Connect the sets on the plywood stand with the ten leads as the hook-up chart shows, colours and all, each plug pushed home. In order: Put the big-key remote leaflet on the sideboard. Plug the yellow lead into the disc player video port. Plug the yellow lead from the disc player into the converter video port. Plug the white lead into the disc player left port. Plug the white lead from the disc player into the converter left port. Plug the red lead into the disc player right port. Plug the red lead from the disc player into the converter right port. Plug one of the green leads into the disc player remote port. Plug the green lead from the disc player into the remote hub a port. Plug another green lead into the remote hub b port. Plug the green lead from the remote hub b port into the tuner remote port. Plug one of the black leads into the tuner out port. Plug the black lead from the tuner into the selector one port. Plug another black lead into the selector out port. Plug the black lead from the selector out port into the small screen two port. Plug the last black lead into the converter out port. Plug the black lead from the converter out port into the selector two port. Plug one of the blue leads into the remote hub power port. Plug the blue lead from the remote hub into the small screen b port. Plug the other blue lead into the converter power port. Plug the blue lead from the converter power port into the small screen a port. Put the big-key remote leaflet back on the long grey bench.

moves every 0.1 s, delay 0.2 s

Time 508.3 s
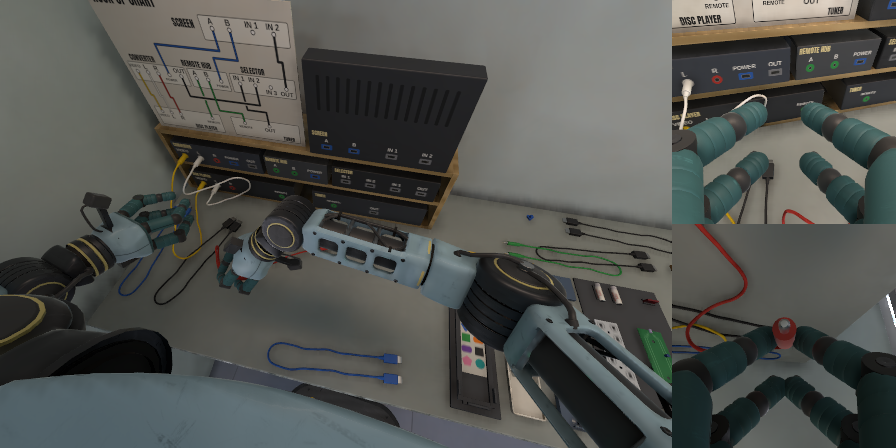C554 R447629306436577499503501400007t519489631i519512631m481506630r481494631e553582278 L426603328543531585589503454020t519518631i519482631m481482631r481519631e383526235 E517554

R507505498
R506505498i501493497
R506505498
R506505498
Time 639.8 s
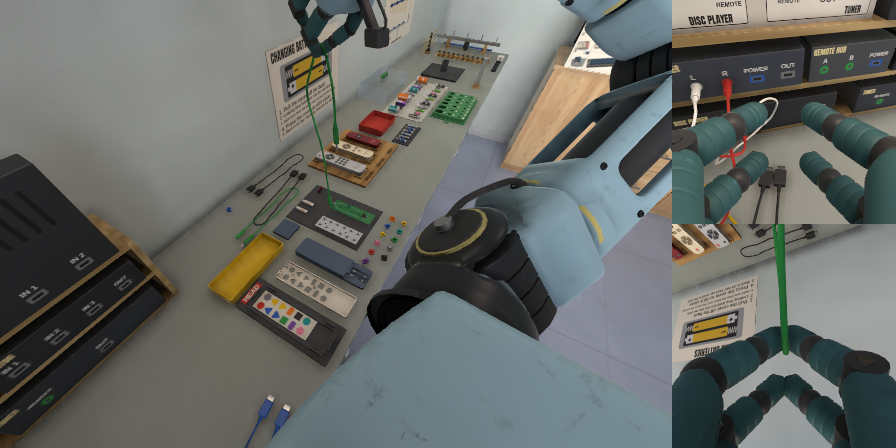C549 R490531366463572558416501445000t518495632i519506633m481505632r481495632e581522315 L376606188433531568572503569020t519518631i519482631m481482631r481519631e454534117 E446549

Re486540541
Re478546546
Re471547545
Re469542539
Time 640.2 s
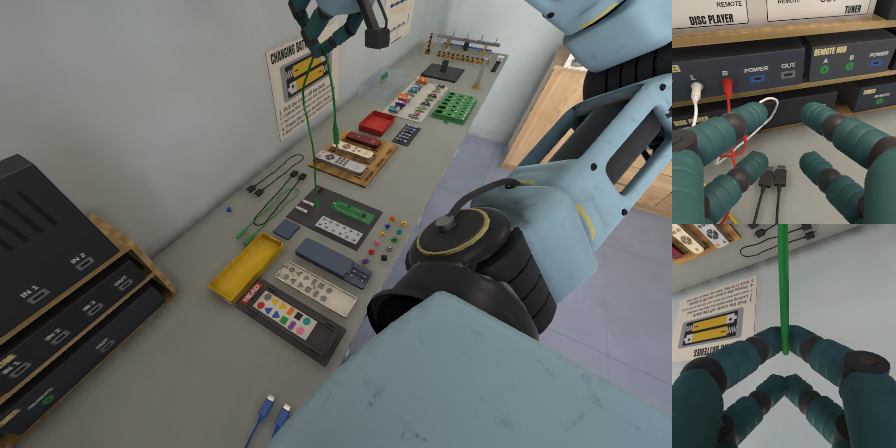C549 R490531366463572558417501445000t518496632i519506633m481505632r481495632e579528322 L376606188433531568572503569020t519518631i519482631m481482631r481519631e454534118 E446549

Re472533529
Re480522518
hold
hold
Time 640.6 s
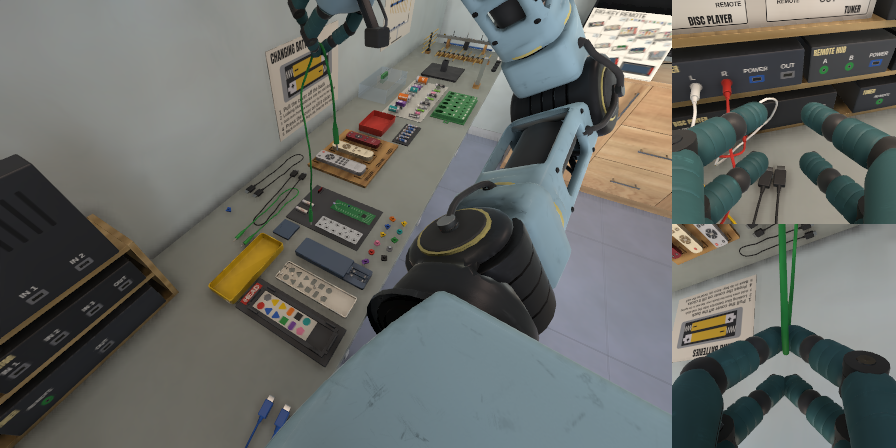C549 R490531366462572558417501445000t518496632i519506633m481505632r481495632e569544336 L376606188433531568572503569020t519518631i519482631m481482631r481519631e454534117 E446549

Re497504503
hold
hold
hold
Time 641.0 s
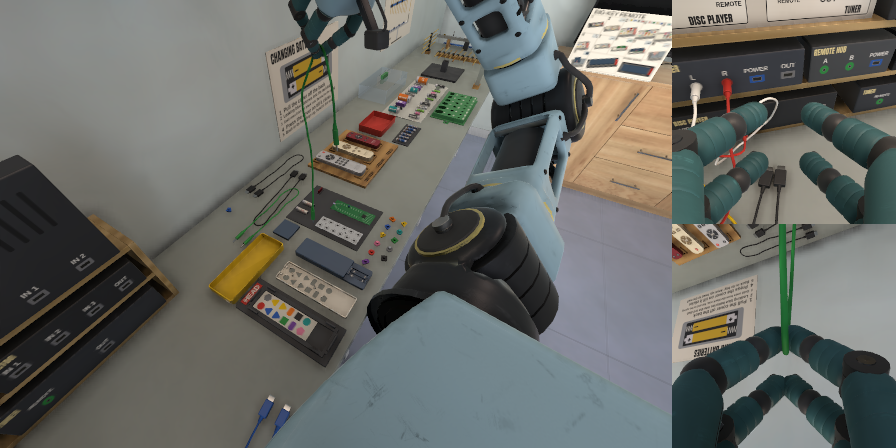C549 R490532366463572558416501445000t518496632i519506633m481505632r481495632e567545337 L376606188433531568572503569020t519518631i519482631m481482631r481519631e454534117 E446549

hold
hold
hold
hold
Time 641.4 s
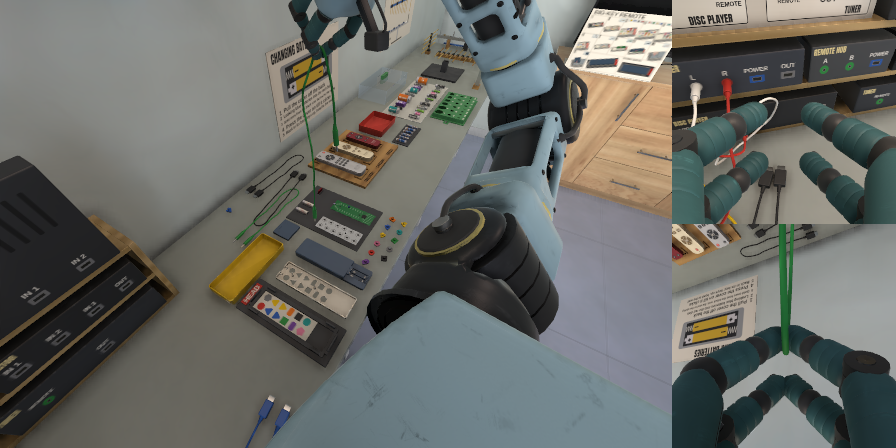C549 R490532366463572558416501445000t518496632i519506633m481505632r481495632e567546337 L376607188433531568572503569020t519518631i519482631m481482631r481519631e454534117 E446549

hold
hold
hold
hold
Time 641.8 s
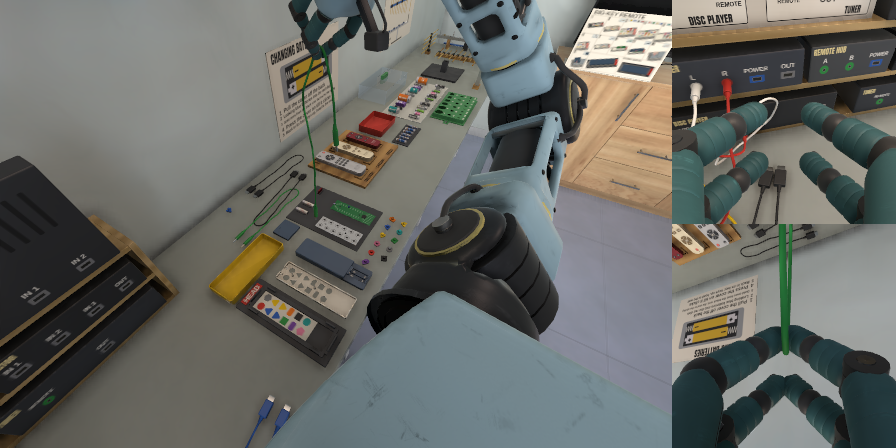C549 R490532366463572558416501445000t518496632i519506633m481505632r481495632e567546337 L376607188433531568572503569020t519518631i519482631m481482631r481519631e454534117 E446549

hold
hold
hold
hold
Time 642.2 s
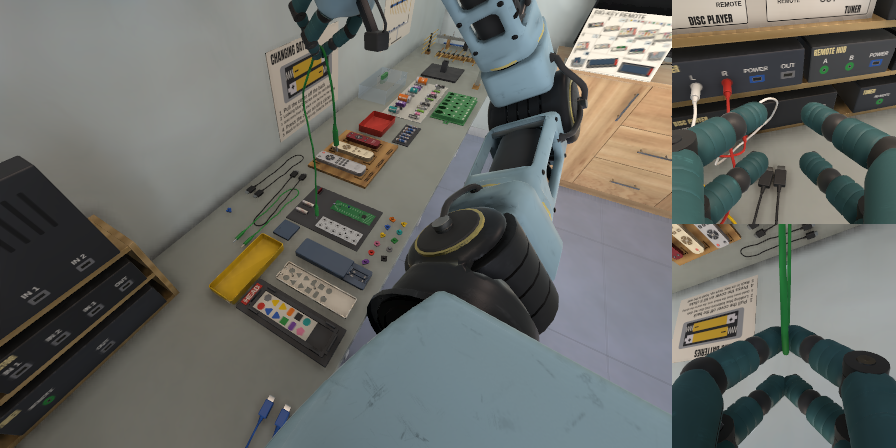C549 R490532366463572558416501445000t518496632i519506633m481505632r481495632e567546337 L376607188433531568572503569020t519518631i519482631m481482631r481519631e454534117 E446549

hold
hold
hold
hold
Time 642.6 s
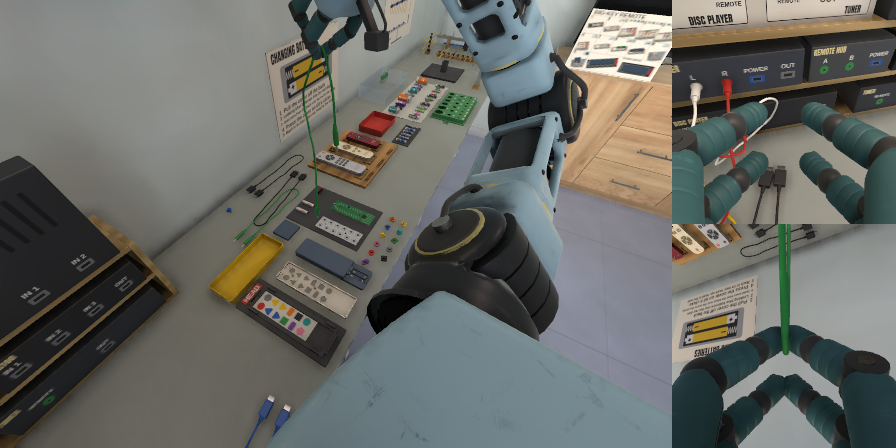C549 R490532366463572558416501445000t518496632i519506633m481505632r481495632e567546337 L376607188433531568572503569020t519518631i519482631m481482631r481519631e454534117 E446549

hold
hold
hold
hold
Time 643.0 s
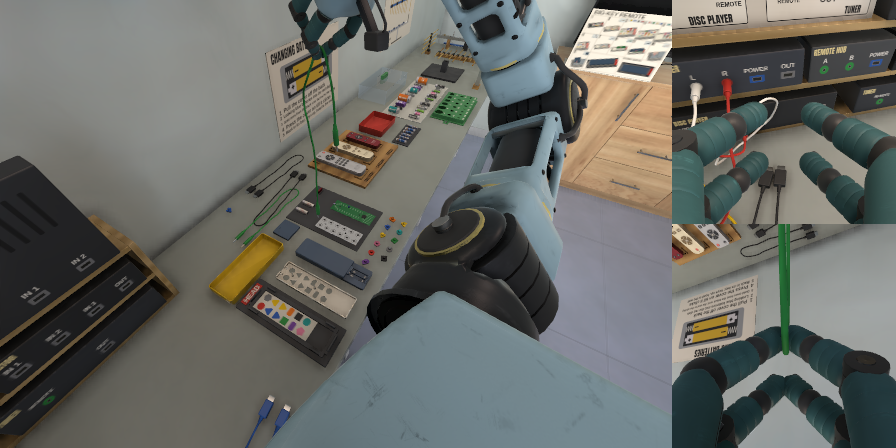C549 R490532366463572558416501445000t518496632i519506633m481505632r481495632e567546337 L376607188433531568572503569020t519518631i519482631m481482631r481519631e454534117 E446549

hold
hold
R497501497499497500500
R494502494499493499500
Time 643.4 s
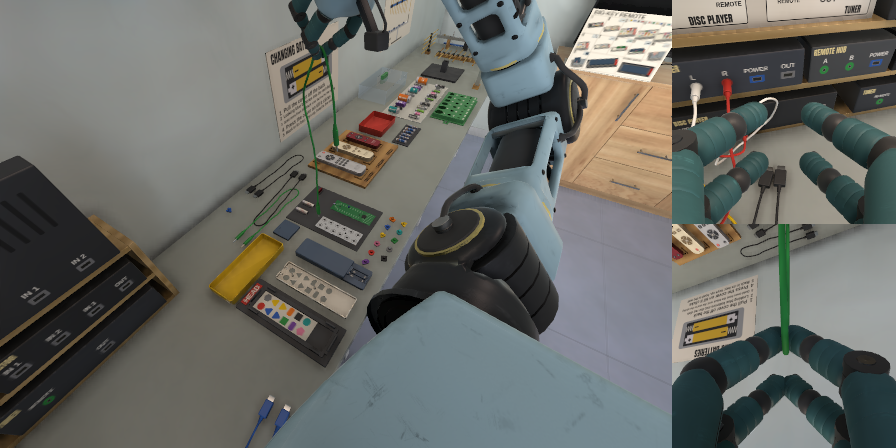C549 R490532366463572558416501445000t518496632i519506633m481505632r481495632e567546337 L376607188433531568572503569020t519518631i519482631m481482631r481519631e454534117 E446549

R488505489499488498500
R483507486498484498500
R479507484498481497500
R476506483498480497500
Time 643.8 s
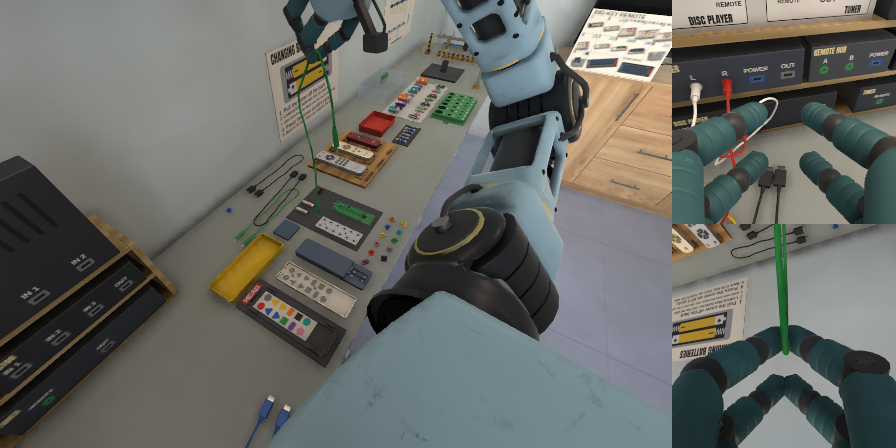C549 R488533364459573555421502438000t518496632i519506633m481505632r481495632e567546337 L376607188433531568572503569020t519518631i519482631m481482631r481519631e454534117 E446549

R475506482498479497500
R475506480498479498500
R474506479498478498500
R474506479497478498500
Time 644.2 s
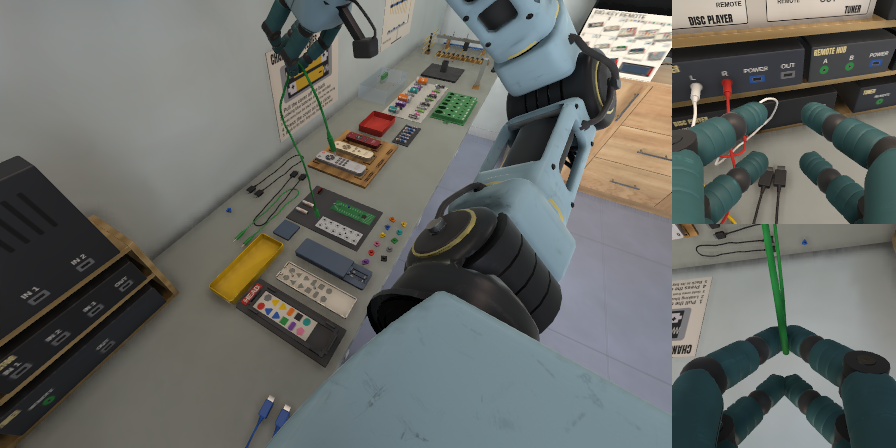C549 R480536358452576543436503423000t518496632i519506633m481505632r481495632e570540334 L376607188433531568572503570020t519518631i519482631m481482631r481519631e454534117 E446549

R474506478497479497500
R475504478497479497500
R475504477498479497500
R475503476498478498500
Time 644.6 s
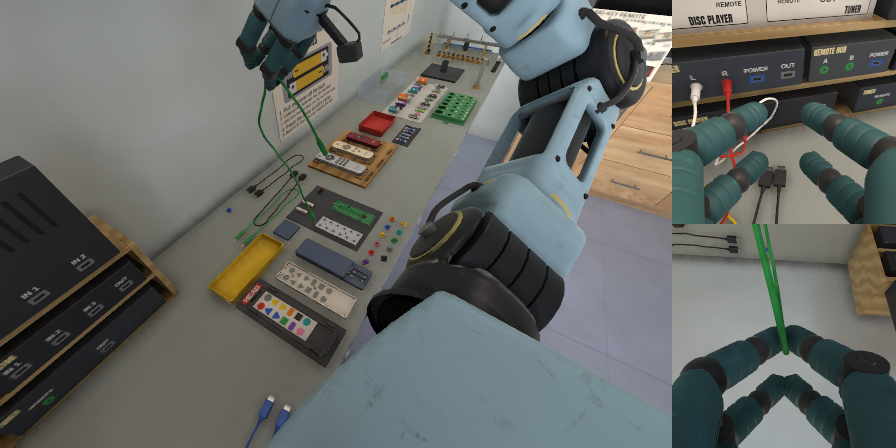C549 R472538350446579530456503410000t518495632i519506633m481505632r481495632e570533332 L376607188433531568572503570020t519518631i519482631m481482631r481519631e454534117 E446549

R474504475498478498500
R474504474497479498500
R474504472498480499500
R473503470499480499500
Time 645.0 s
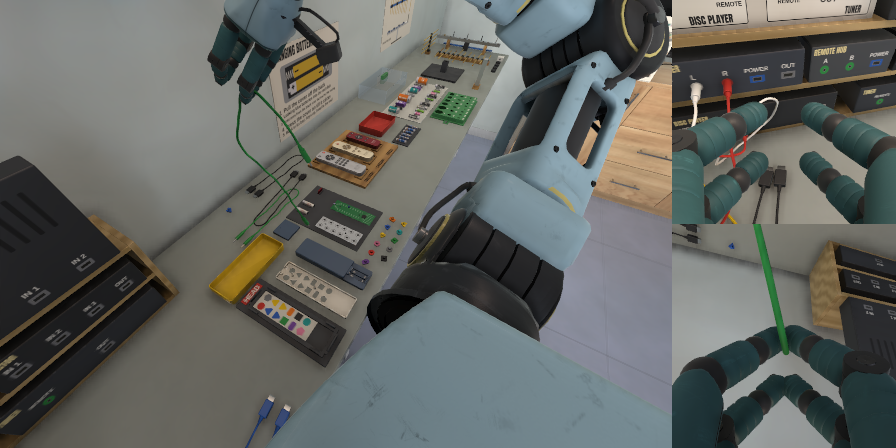C549 R464540342444581515478503403000t518495632i519506633m481505632r481495632e567525331 L376607188433531568572503570020t519518631i519482631m481482631r481519631e454534117 E446549

R472502468499481500500
R471501467499481501500
R470500466499482501500
R469500466499482501500
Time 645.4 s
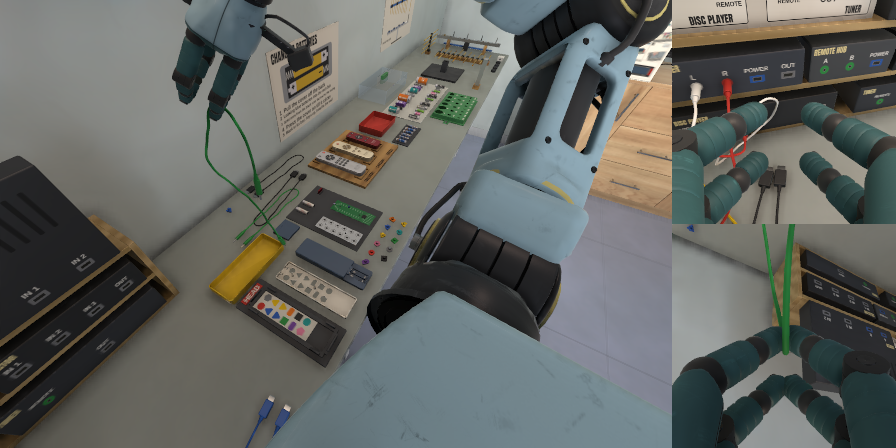C549 R456541332444583502498502400000t518495632i519506633m481505632r481495632e561518330 L376607188433531568572503570020t519518631i519482631m481482631r481519631e454534117 E446549

R469502465500482501500
R469503465500482501500
R469503465499481501500
R470503465499482501500
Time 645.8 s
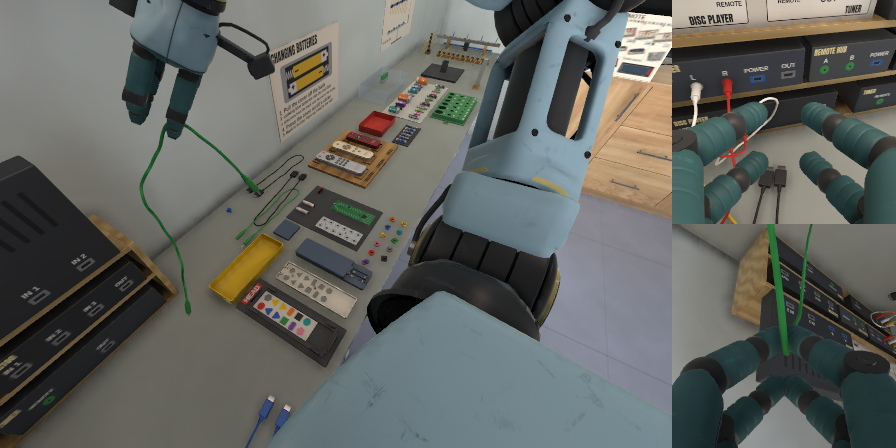C549 R446541321444583491518502402000t518496632i519506633m481505632r481495632e553512330 L376607188433531568572503570020t519518631i519482631m481482631r481519631e454534117 E446549

R471503465499482501500e466495505
R473503465499483502500e466501508
R475504465498484502500e466506511
R476505465498486502500e466510512
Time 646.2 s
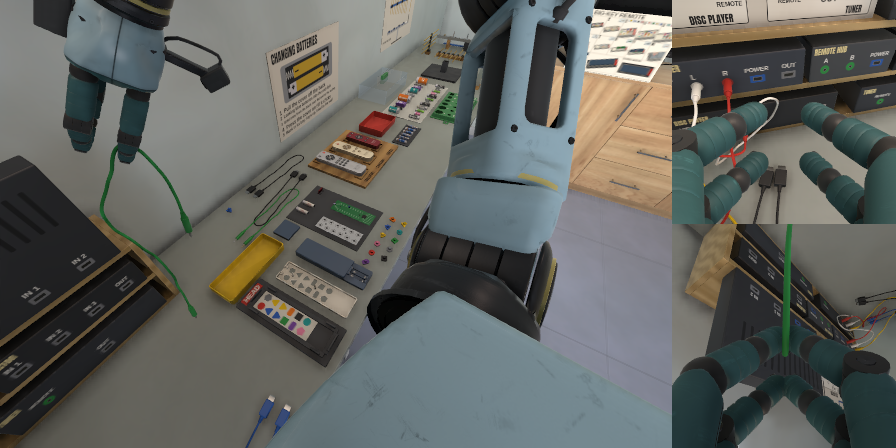C549 R437542310447583480537501407000t518495632i519506633m481505632r481495632e543508330 L376607188433531568572503570020t519518631i519482631m481482631r481519631e454534117 E446549

R476506464498486503500e465512511
R477507464498487503500e465511508
R476508463498486503500e465510505
R476509463498486503500e463511503
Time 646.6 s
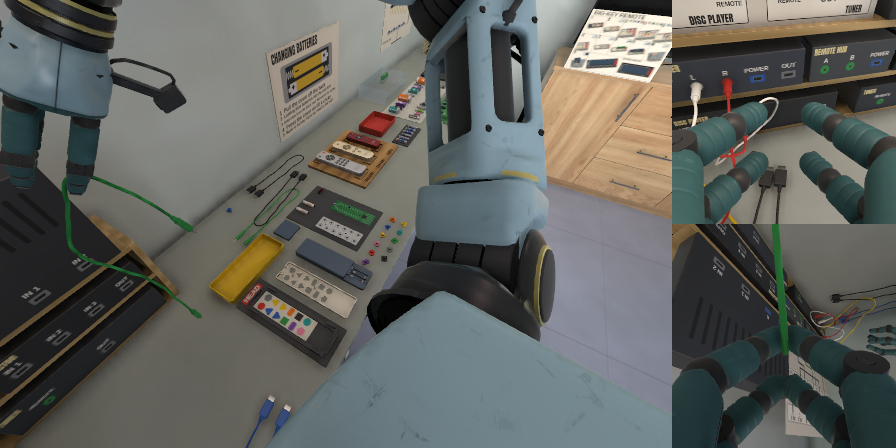C549 R429544298450582471551501414000t518495632i519506633m481505632r481495632e531510333 L376607188433531568572503570020t519518631i519482631m481482631r481519631e454534117 E446549

R476511464498486503500e462510501
R476512465497487502500
R477512467498487502500e463512498
R481512468498488502500e458535507
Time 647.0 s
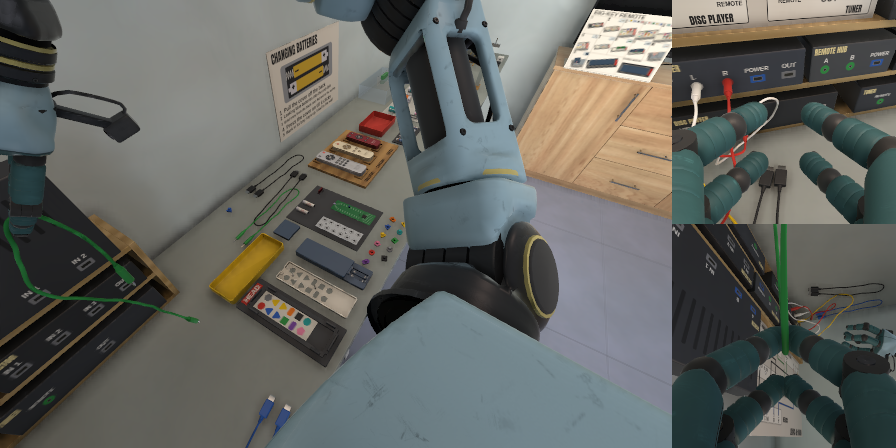C549 R421548285454580461565501424000t518495632i519506633m481505632r481495632e517513334 L376607188433531568572503570020t519518631i519482631m481482631r481519631e455534117 E446549

R487508478e463546513
Re476539512
hold
hold
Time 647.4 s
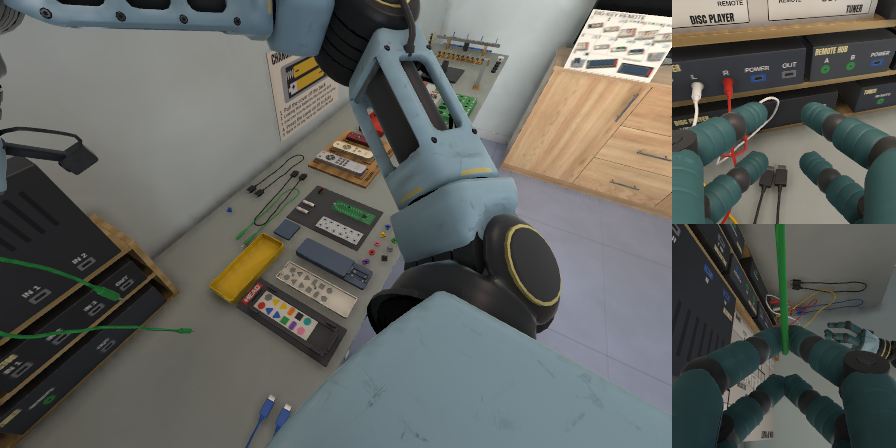C549 R416551277457579456572501431000t518495632i519506633m481505632r481495632e507520336 L377607188433531568572503570020t519518631i519482631m481482631r481519631e455534118 E446549

R501499500
R501499500
hold
hold
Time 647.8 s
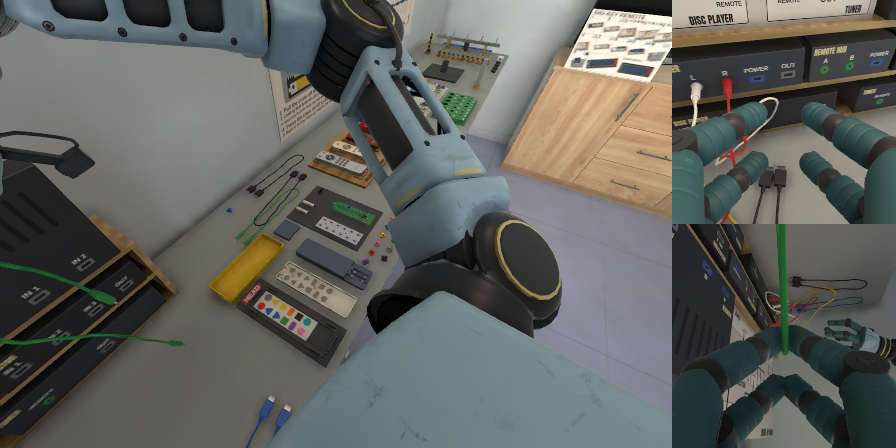C549 R415551277457578455572501431000t518495632i519506633m481505632r481495632e504526337 L377607188433531568572503570020t519518631i519482631m481482631r481519631e455534117 E446549

E508501
E529502
E560505
E593507
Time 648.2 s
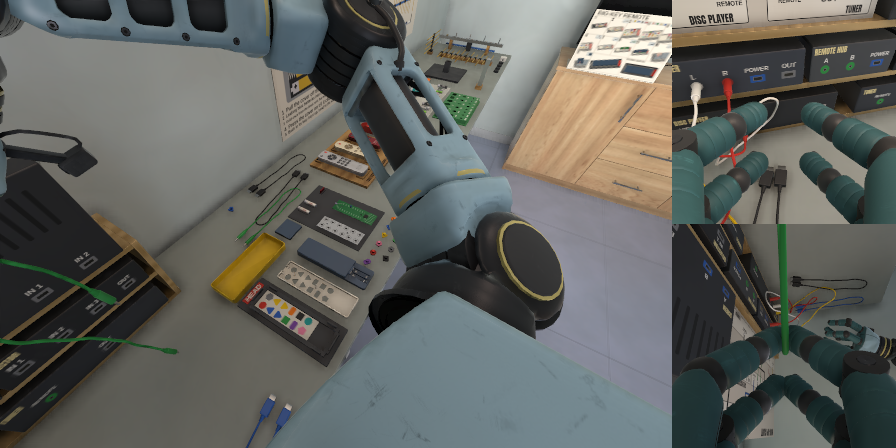C549 R416551279456578456571501430000t518495632i519506633m481505632r481495632e506526337 L376607190435531569573503568020t519518631i519482631m481482631r481519631e453534118 E447549

E621510
E640511
E649512
E646512
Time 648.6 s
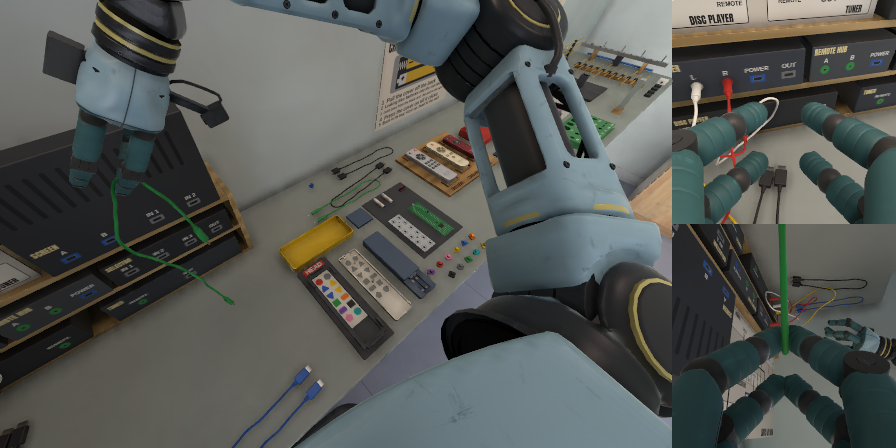C551 R443550309442578477537501407000t518495632i519506633m481505632r481495632e549525326 L371606244467531589594503534020t519518631i519482631m481482631r481519631e413533147 E470551

E632511
E608508
E575506
hold
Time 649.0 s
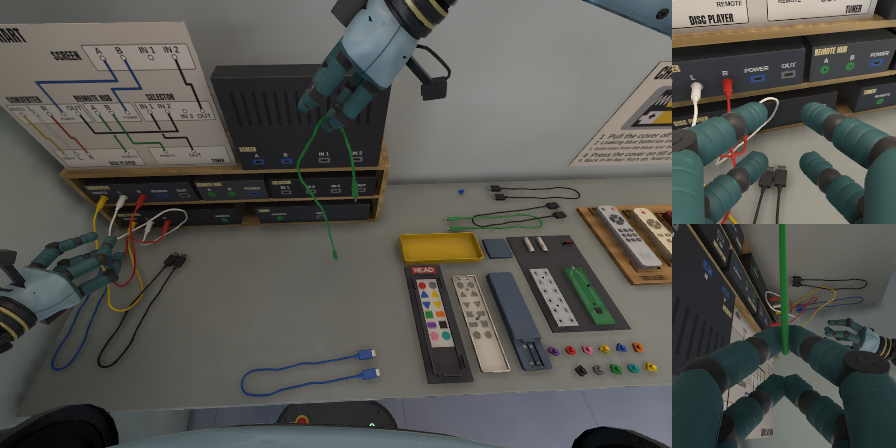C554 R500549328440578515476501403000t518495632i519506633m481505632r481495632e596524280 L404605317525531592596503472020t519518631i519482631m481482631r481519631e381532214 E506554

hold
hold
hold
hold
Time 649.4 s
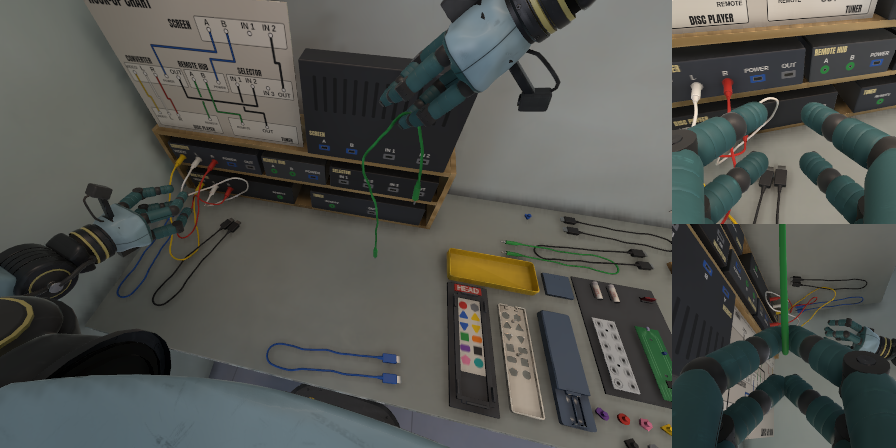C554 R519549326444578527458501409000t518495632i519506633m481505632r481495632e604524261 L422605334543531585589503454020t519518631i519482631m481482631r481519631e380532237 E517554

hold
hold
hold
hold
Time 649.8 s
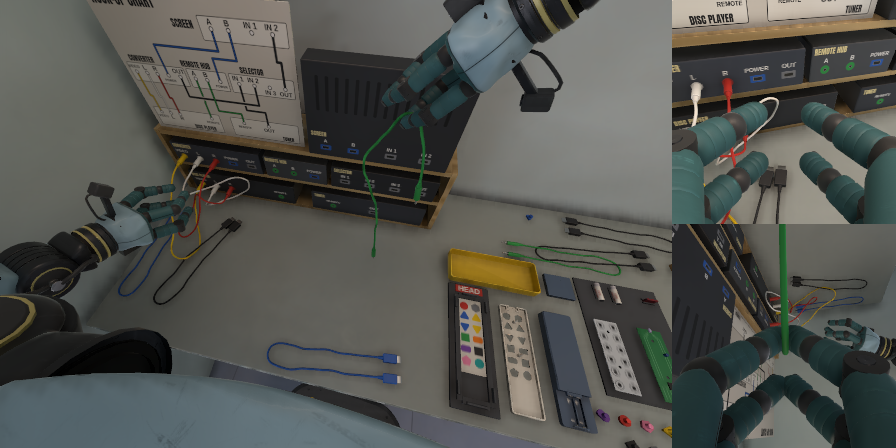C554 R519549326444578527458501409000t518495632i519506633m481505632r481495632e604523261 L423605334543531585589503454020t519518631i519482631m481482631r481519631e380532238 E517554

hold
hold
hold
hold
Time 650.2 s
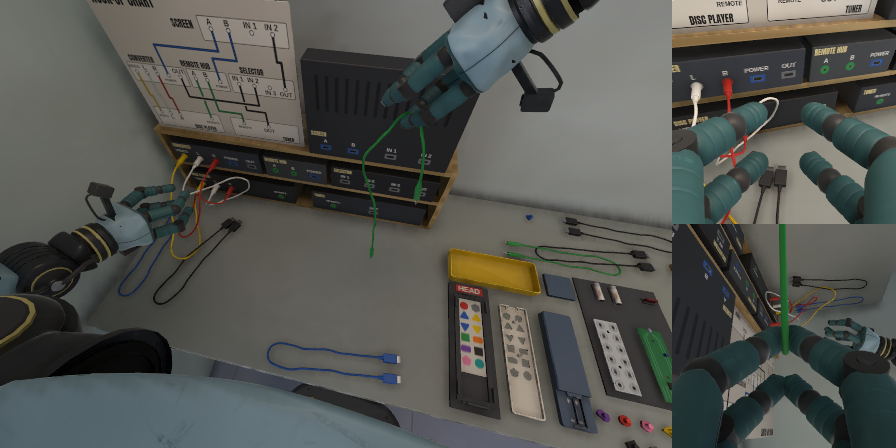C554 R519549326444578527458501409000t518495632i519506633m481505632r481495632e604523261 L423605334543531585589503454020t519518631i519482631m481482631r481519631e380532238 E517554

hold
hold
hold
hold
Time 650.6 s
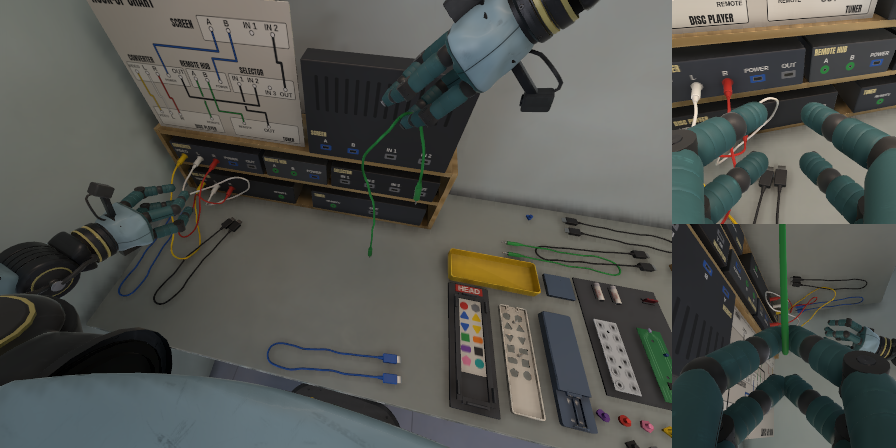C554 R519549326444578527458501409000t518495632i519506633m481505632r481495632e604523261 L423605334543531585589503454020t519518631i519482631m481482631r481519631e380532238 E517554

hold
hold
hold
hold
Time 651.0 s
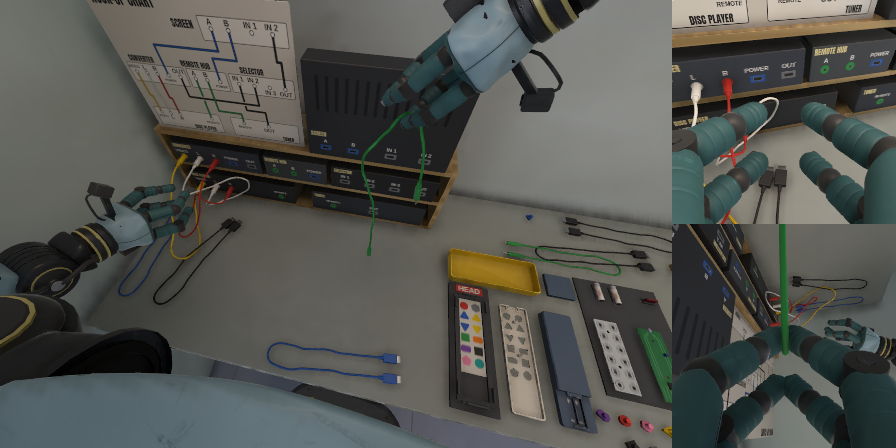C554 R519549326444578527458501409000t518495632i519506633m481505632r481495632e604523261 L423605334543531585589503454020t519518631i519482631m481482631r481519631e380532238 E517554

hold
hold
hold
hold
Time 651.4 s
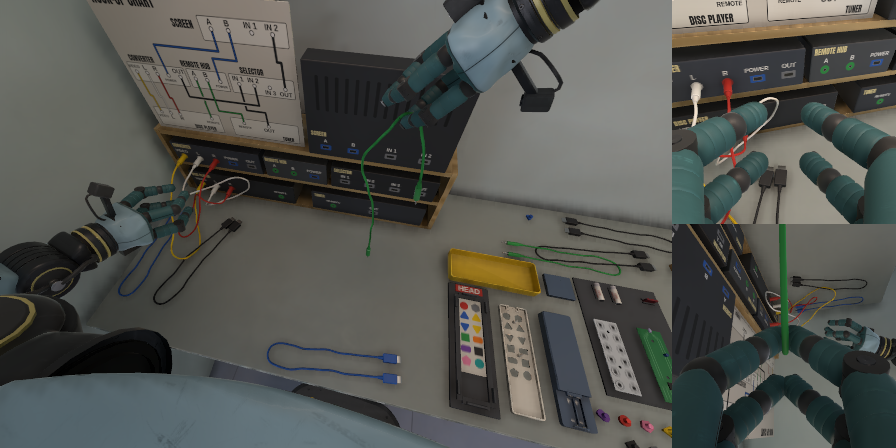C554 R519549326444578527458501409000t518495632i519506633m481505632r481495632e604523261 L423605334543531585589503454020t519518631i519482631m481482631r481519631e380532238 E517554

R507496497501501501500e503496494
R514493495501503501500e507491486
R525490491501504501500e512486476
R533488487501506501500e515484468
R539487485501507501500e518487463
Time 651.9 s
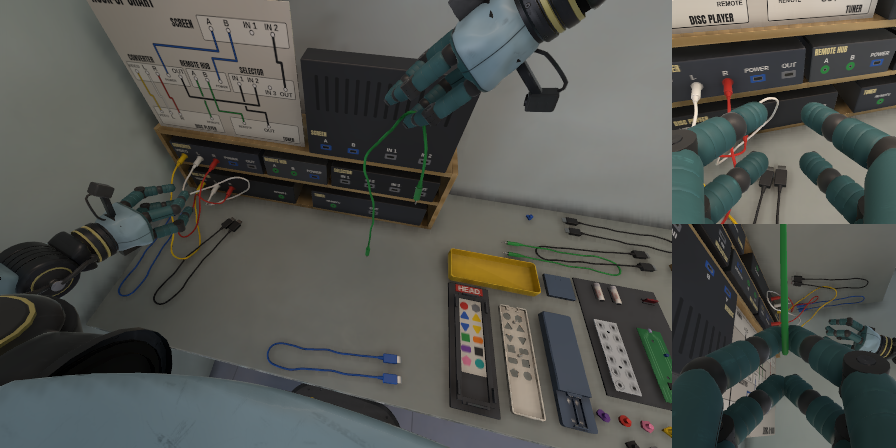C555 R521548326444578528457501410000t518495632i519506633m481505632r481495632e605522259 L423605334543531585589503454020t519518631i519482631m481482631r481519631e381532238 E517554

R541488483501507501500
R541488483501507501500
R541489483500507501500
R542489482500508501500
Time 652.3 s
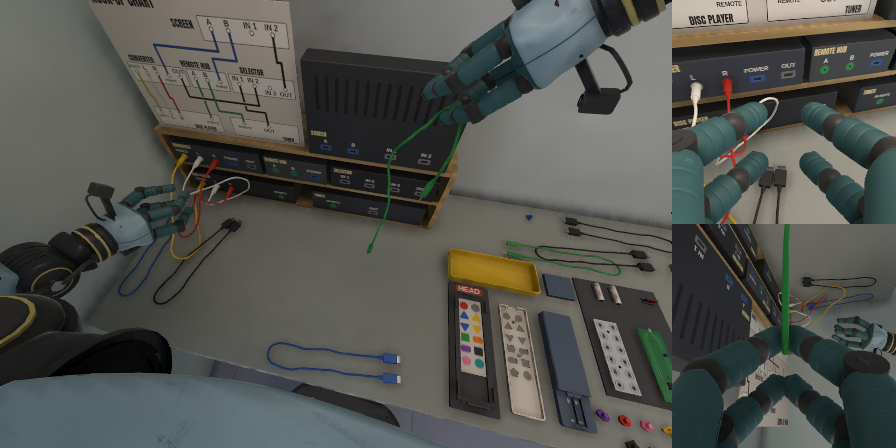C554 R532545322445577533450502413000t518495632i519506633m481505632r481495632e611519248 L423605334543531585589503454020t519518631i519482631m481482631r481519631e380532238 E517554

R542490481501508501500
R542490480501508501500
R542491479501508502500
R542492478501509502500
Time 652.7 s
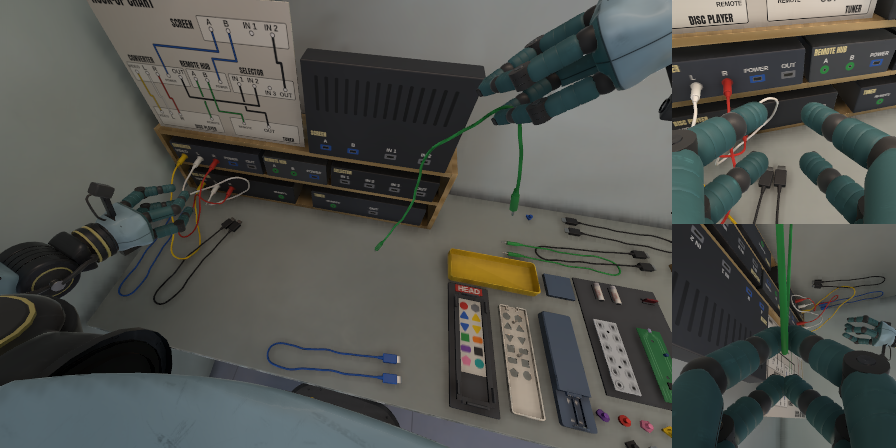C554 R545541317447575538443501418000t518495632i519506633m481505632r481495632e617521237 L423605334543531585589503454020t519518631i519482631m481482631r481519631e380532238 E517554

R542494478502511502500
R542495478502512502500
R542495479502513502500
R542496480502514502500
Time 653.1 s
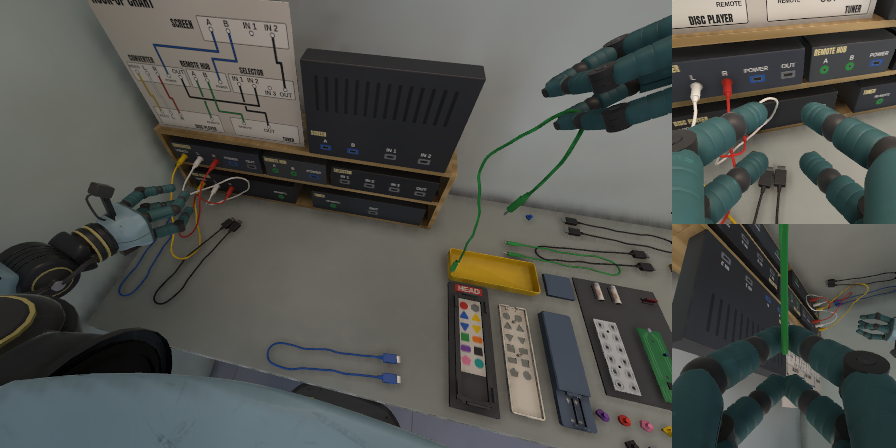C554 R560538311449573546434502425000t518495632i519506633m481505632r481495632e623528223 L423605334543531585589503454020t519518631i519482631m481482631r481519631e380532238 E517554

R541496480503514502500
R541497479503514503500
R540498479503513503500
R536499481502512502500
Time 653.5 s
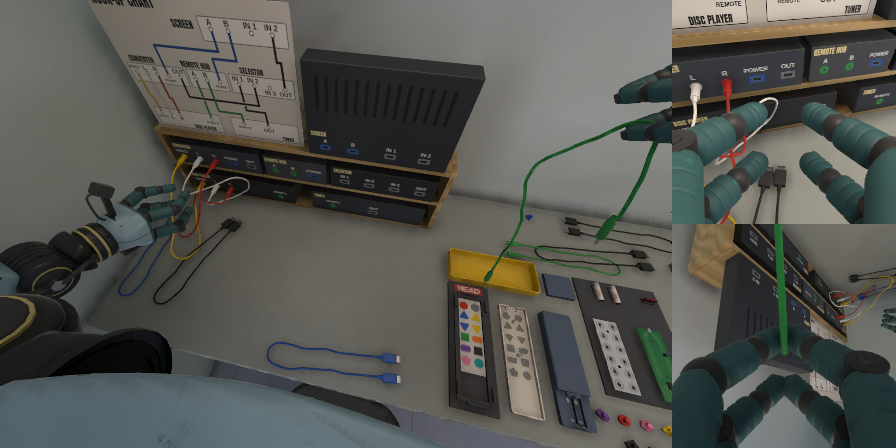C554 R573537305455570556423502436000t518496632i519506633m481505632r481495632e625536212 L423605335543531585589503454020t519518631i519482631m481482631r481519631e380532238 E517554

R528499484501509501500
R518499490501506501500
hold
hold
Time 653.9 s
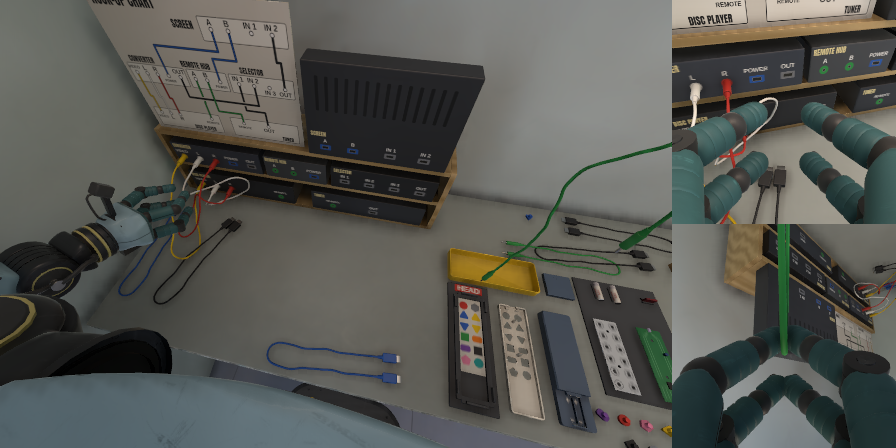C554 R583537301460567562416501445000t518495632i519506633m481505632r481495632e625541207 L423605335543531585589503454020t519518631i519482631m481482631r481519631e380532238 E517554

hold
hold
hold
hold
